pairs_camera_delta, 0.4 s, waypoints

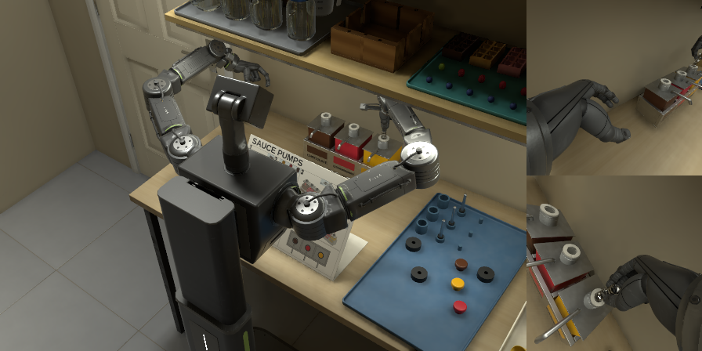R 388 -157 1892, 6 75 66, 23 -65 72, 10, tips 12 26 104, 20 49 105, 5 47 105, -8 36 47, -19 36 42. L -11 -314 2094, 44 89 11, -80 44 -42, 49, tips 13 -8 104, 20 -70 106, 5 -70 106, -8 -34 55, -18 -33 50. Base. Camera 1391, -6 -75 -66

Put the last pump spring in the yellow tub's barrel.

R: position x=+0 y=+2 z=+1 grip=-10 thumb thumb_x=+1 thumb_y=+8 thumb_z=-2 index index_x=-1 index_y=-4 index_z=-1 middle middle_x=+0 middle_y=-2 middle_z=-1 ring ring_x=+0 ring_y=+0 ring_z=+0 little little_x=+0 little_y=+0 little_z=+0 | L: position x=+0 y=+0 z=+0 grip=-1 thumb thumb_x=+0 thumb_y=+1 thumb_z=+0 index index_x=+0 index_y=+0 index_z=+0 middle middle_x=+0 middle_y=+0 middle_z=+0 little little_x=+0 little_y=+0 little_z=+0 | base forward=+0 left=+0 turn_left=+0.0
